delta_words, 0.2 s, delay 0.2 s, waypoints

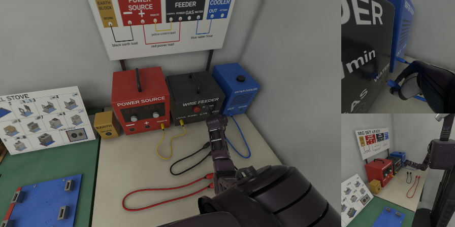R 264 650 497, -13 86 49, 97 0 26, 5, tips 14 27 104, 13 50 105, 6 38 53, -9 36 47, -19 35 42. Base. Head -27 50. Camera 699, 0 77 64, 100 0 0

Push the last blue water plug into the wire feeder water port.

R right 0 close 5t499509497i501492497m500500500r501499501l500500500 B500500501 E504500
